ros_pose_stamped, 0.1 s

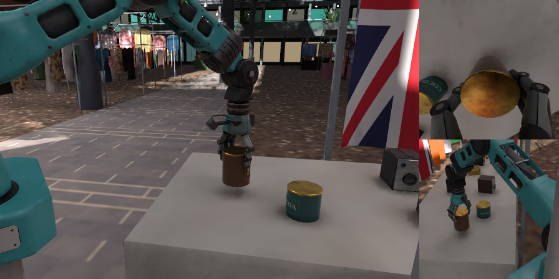R 600 -9 104, 0 0 -100, 0 100 0, 69, tips 0 -41 122, 19 38 123, 0 43 123, -19 38 123. Camera 105 -600 374, 54 79 -27, 83 -56 0
pose: {position: {x: 0.6000, y: -0.0089, z: 0.1038}, orientation: {x: 0.001, y: -1.000, z: 0.000, w: 0.002}}
gripper: {position: 0.0693}
thumb: {thumb_x: 0.0000, thumb_y: -0.0414, thumb_z: 0.1217}
index: {index_x: 0.0193, index_y: 0.0376, index_z: 0.1231}
middle: {middle_x: 0.0000, middle_y: 0.0427, middle_z: 0.1233}
ring: {ring_x: -0.0193, ring_y: 0.0383, ring_z: 0.1232}

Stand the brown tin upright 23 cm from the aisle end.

pose: {position: {x: 0.6211, y: -0.0064, z: 0.0978}, orientation: {x: 0.000, y: -1.000, z: 0.000, w: 0.000}}
gripper: {position: 0.0544}
thumb: {thumb_x: 0.0000, thumb_y: -0.0198, thumb_z: 0.1189}
index: {index_x: 0.0193, index_y: 0.0244, index_z: 0.1220}
middle: {middle_x: 0.0000, middle_y: 0.0300, middle_z: 0.1233}
ring: {ring_x: -0.0193, ring_y: 0.0245, ring_z: 0.1221}
